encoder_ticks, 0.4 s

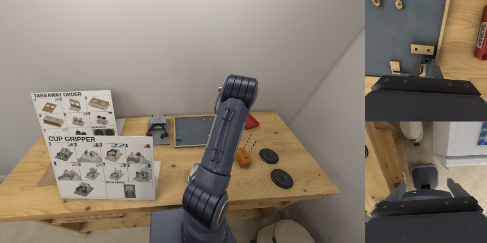R joints -39 18 -3 97 -16 78 41, 374 -49 254, 0 0 -100, 0 -100 0, 110. L joints 44 29 -19 81 -1 54 29, 307 629 47, 0 0 -100, 100 -3 0, 26. Torso joints 528. Base. Head 84 45. Camera -19 83 685, 7 70 -71, 99 -11 0
1607,2253,2014,3149,1871,2933,2512,110,2554,2381,1831,2970,2035,2657,2379,26,528,0,0,2048,3003,2559

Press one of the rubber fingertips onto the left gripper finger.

1607,2253,2014,3148,1871,2933,2512,110,2557,2386,1832,2972,2037,2649,2377,26,528,0,0,2048,3002,2559
